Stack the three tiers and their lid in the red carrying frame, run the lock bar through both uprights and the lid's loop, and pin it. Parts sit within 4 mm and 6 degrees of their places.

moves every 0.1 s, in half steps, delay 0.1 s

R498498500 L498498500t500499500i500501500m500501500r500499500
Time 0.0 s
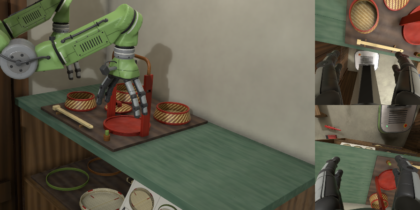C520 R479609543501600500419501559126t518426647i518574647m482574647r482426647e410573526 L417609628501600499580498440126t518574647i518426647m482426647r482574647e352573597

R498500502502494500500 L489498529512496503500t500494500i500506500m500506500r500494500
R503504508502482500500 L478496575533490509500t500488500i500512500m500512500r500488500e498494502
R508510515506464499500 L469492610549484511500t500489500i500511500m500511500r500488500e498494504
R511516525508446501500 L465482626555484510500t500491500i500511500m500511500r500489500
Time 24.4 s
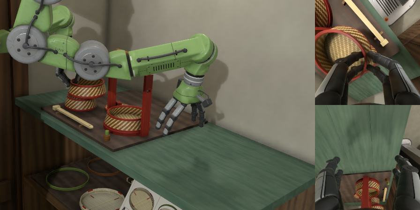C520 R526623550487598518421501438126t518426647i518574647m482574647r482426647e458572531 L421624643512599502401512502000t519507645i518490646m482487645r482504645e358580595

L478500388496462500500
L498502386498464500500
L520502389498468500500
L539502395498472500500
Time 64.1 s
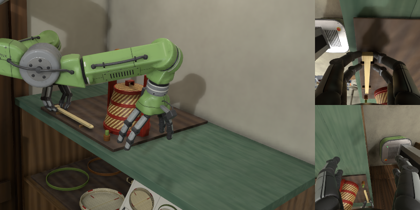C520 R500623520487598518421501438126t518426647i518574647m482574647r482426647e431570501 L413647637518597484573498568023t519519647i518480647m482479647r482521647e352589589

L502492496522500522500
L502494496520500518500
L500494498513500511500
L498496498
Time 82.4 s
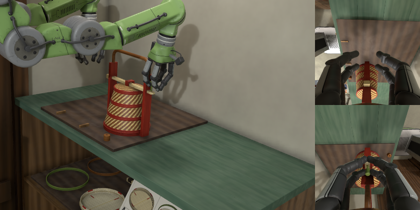C520 R505603584487598516427501431000t518494646i518505646m482512646r482488646e451555532 L440602656506600496574498568040t519528647i518472647m482472647r482528647e380556608

R496502500
R498502498
R498502498
hold
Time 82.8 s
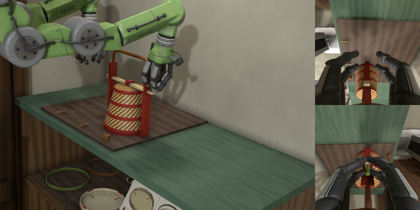C520 R505604584487598516427501431000t518494646i518505646m482512646r482488646e451556532 L440602656506600496574498568040t519528647i518472647m482472647r482528647e380556608

hold
R498498498
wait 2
R498502498
R498506498
R498510498
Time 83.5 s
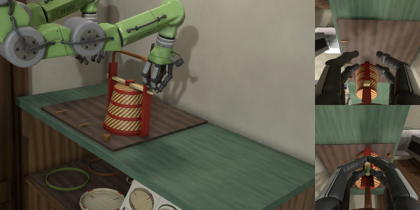C520 R505604584487598516427501431000t518494646i518505646m482512646r482488646e451556532 L440602656506600496574498568040t519528647i518472647m482472647r482528647e380556608

R498512498
R498512496
R498510496m500487495r500513495
Rt500503498i500494496m500492497r500508497
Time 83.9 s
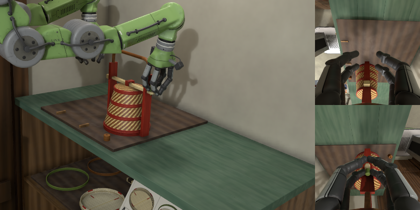C520 R505607584487598516427501431000t518494646i518505646m482512646r482488646e451558531 L440602656506600496574498568040t519528647i518472647m482472647r482528647e380556608

Rt500492500i500507499m500502499r500498499
R500500498t500485500i500516500m500509500r500491500
Rt500486501i500516501m500510501r500490501
R498498498m500509501r500491501
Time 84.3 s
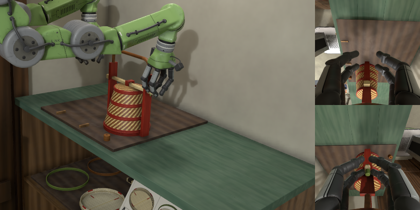C520 R505608584487598516427501431015t518483646i518514646m482517646r482483646e451558531 L440602656506600496574498568040t519528647i518472647m482472647r482528647e380556608

Rm500504500r500496500
Rm500501500r500499500
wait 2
R507494489
R518488478t500497500i500503500m500502500r500498500
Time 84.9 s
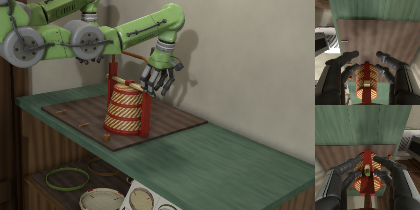C520 R505608584487598516427501431028t518478647i518522647m482522646r482478647e451558531 L440602656506600496574498568040t519528647i518472647m482472647r482528647e380556608

R538478458t500494500i500506500m500506500r500494500
R554472444
R562466435i500504500
R556468436
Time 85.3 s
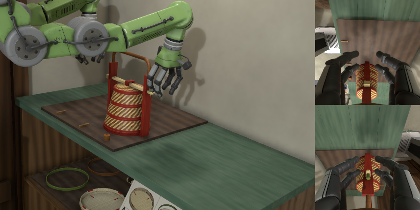C520 R513604577487598516427501431037t518473647i518526647m482527647r482473647e455555529 L440602656506600496574498568040t519528647i518472647m482472647r482528647e380556608

R541476447
R524484465
R510492483
hold
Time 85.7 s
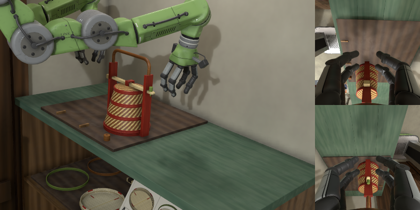C520 R522599566487598516427501431040t518472647i518528647m482528647r482472647e461549525 L440602655506600496574498568040t519528647i518472647m482472647r482528647e380556608

R496498498
hold
hold
hold
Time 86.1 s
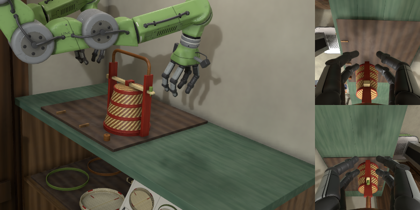C520 R523599565487598516427501431040t518472647i518528647m482528647r482472647e461549525 L440602655506600496574498568040t519528647i518472647m482472647r482528647e380556608

hold
R496498500
hold
hold
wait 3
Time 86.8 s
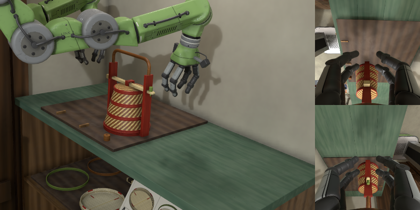C520 R523599566487598516427501431040t518472647i518528647m482528647r482472647e461549525 L440602655506600496574498568040t519528647i518472647m482472647r482528647e380556608

hold
hold
hold
hold
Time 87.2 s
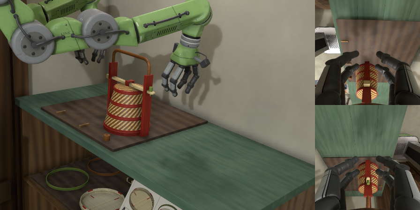C520 R523599566487598516427501431040t518472647i518528647m482528647r482472647e461549525 L440602655506600496574498568040t519528647i518472647m482472647r482528647e380556608

done
